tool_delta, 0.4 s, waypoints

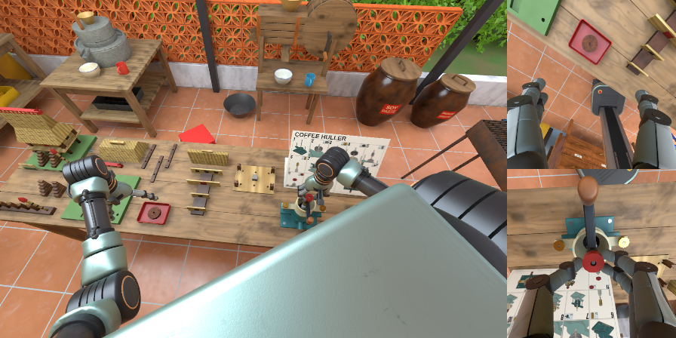R 216 698 319, -3 100 1, -100 -3 9, 25, tips 0 -21 145, 12 22 147, -12 21 146. L -428 669 270, 0 100 0, 90 0 44, 126, tips 0 75 145, 12 -74 147, -12 -74 147. Base. Head -26 57. Camera 1680, 0 84 54, 100 0 0

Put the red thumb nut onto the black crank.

R499499501500500500511t500494500i500505500m500505500 L500500500 B500500500
